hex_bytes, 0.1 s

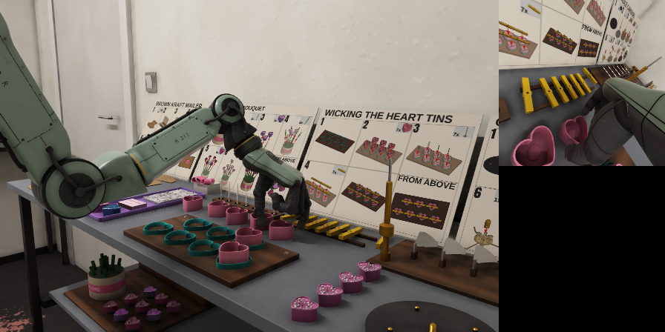R 70 291 895, 0 100 -1, 96 0 -27, 42, tips 20 14 149, 19 98 150, 8 53 89, -13 48 80. Base. Camera 329, 0 19 98, 100 0 0

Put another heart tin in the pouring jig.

80180680A800800800A13800800800800800800800800800800800800800800800
